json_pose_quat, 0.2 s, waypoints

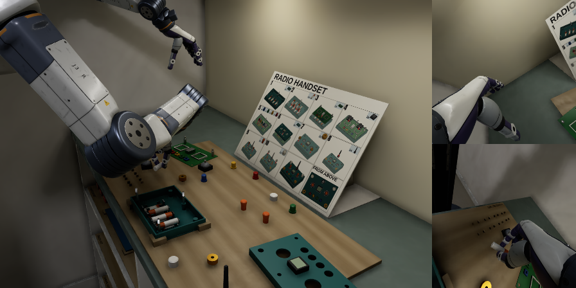R 428 -75 49, 0 0 -100, -39 92 0, 2, tips 15 34 124, 16 57 125, 6 44 67, -10 40 59, -21 40 53. L 665 168 268, 0 0 -100, -100 1 0, 96, tips 15 12 123, 21 -106 124, 4 -106 125, -13 -106 122, -28 -104 102. Base. Camera 21 -934 509, 53 75 -39, 82 -58 0
{"right": {"position": [0.428, -0.075, 0.049], "rotation": [0.000, 0.199, -0.980, -0.001], "gripper": 0.002, "thumb": [0.015, 0.034, 0.124], "index": [0.016, 0.057, 0.125], "middle": [0.006, 0.044, 0.067], "ring": [-0.010, 0.040, 0.059], "little": [-0.021, 0.040, 0.053]}, "left": {"position": [0.665, 0.168, 0.268], "rotation": [0.001, -0.704, 0.710, 0.000], "gripper": 0.096, "thumb": [0.015, 0.012, 0.123], "index": [0.021, -0.106, 0.124], "middle": [0.004, -0.106, 0.125], "ring": [-0.013, -0.106, 0.122], "little": [-0.028, -0.104, 0.102]}, "base": [0.000, 0.000, 0.000]}

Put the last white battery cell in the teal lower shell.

{"right": {"position": [0.392, -0.129, 0.062], "rotation": [-0.001, 0.111, -0.994, -0.001], "gripper": 0.000, "thumb": [0.017, 0.046, 0.121], "index": [0.018, 0.045, 0.121], "middle": [0.007, 0.044, 0.064], "ring": [-0.010, 0.041, 0.057], "little": [-0.021, 0.041, 0.052]}, "left": {"position": [0.664, 0.167, 0.268], "rotation": [0.002, -0.704, 0.710, 0.000]}}
